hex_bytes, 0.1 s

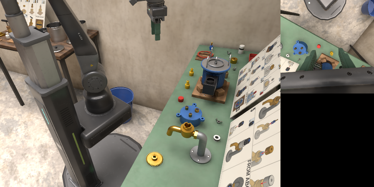R 44 369 878, 0 100 0, -18 0 98, 56. Base. Camera 1459, -4 61 79, 100 6 0

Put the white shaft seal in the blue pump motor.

8057FC7FE8008008007EC80A7FF7F6
